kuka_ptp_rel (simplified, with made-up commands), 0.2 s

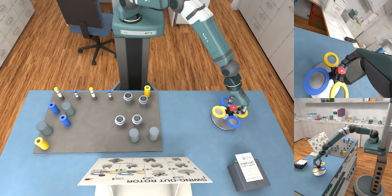R joints -44 64 60 19 1, 590 534 121, -1 1 -100, 73 68 0, 21, tips 13 26 124, 21 62 125, 4 63 125. Torso joints 748. Base. Camera 1039 51 862, -56 5 -83, 2 100 4

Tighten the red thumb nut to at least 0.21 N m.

PTP_REL {A1 0.34, A2 -0.46, A3 1.15, A4 -0.71, A5 7.51}
GRIP(5.7)
SET_thumb({thumb_x 0.6, thumb_y 4.5, thumb_z -3.8})
SET_index({index_x 0.1, index_y -3.2, index_z -2.0})
SET_middle({middle_x 0.2, middle_y -2.0, middle_z -1.0})
